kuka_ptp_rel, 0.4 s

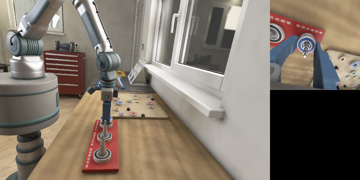R joints 55 42 108 9 33 -40, 342 -410 850, 4 9 -99, 39 92 10, 50. Torso joints 200. Base. Camera 116 -991 1156, 51 81 -27, 86 -51 9

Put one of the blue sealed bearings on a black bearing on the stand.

PTP_REL {A1 0.04, A2 1.03, A3 -0.08, A4 0.23, A5 -0.94, A6 -0.32}
GRIP(40.9)
